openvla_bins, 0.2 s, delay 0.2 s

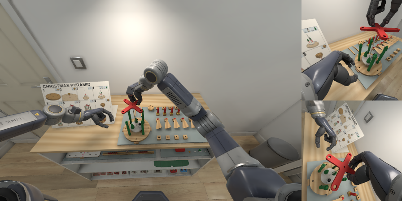R -78 7 537, 0 72 69, -76 -45 47, 15, tips 14 30 124, 24 60 125, 6 60 126, -10 43 56, -22 42 51. L -237 125 567, 55 71 43, -27 65 -71, 31, tips 15 -24 124, 24 -70 125, 6 -70 125, -10 -40 66, -21 -39 60. Base. Camera 614, 0 -74 -67

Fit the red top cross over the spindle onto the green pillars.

127 130 130 128 128 130 1 128 128 128 128 128 128 128 128 128 128 128 128 128 128 128 128 128 128 128 128 128 82 128 128 128 128 128 128 128 128 128 128 128 128 128 128 128 128 128 128
